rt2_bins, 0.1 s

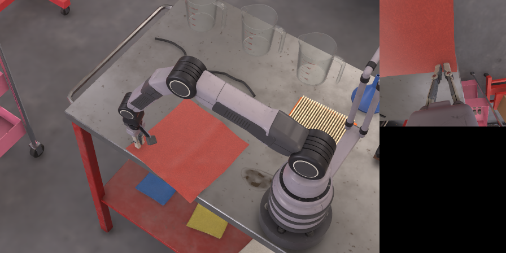R 509 76 35, 0 -7 -100, 1 100 -7, 5. Camera -248 838 1656, 34 -46 -82, -81 -59 -1

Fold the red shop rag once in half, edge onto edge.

0 122 132 133 116 128 127 197
